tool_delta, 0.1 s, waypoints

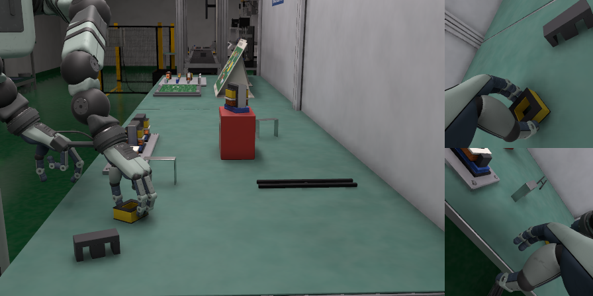R -335 301 891, 0 100 1, 100 0 5, 50, tips 12 9 105, 20 72 106, 5 71 105, -9 34 55. L -167 323 781, 0 100 0, -87 0 49, 37, tips 13 -16 104, 20 -65 105, 6 -66 105, -8 -34 53. Base. Camera 342, 0 26 97, 100 -1 0

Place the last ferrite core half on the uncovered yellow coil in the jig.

R482502496501499500497t500502500i500499500m500500500r501500500 L499501489500500499485t502478495i499513498m499513497r500500499 B499500500
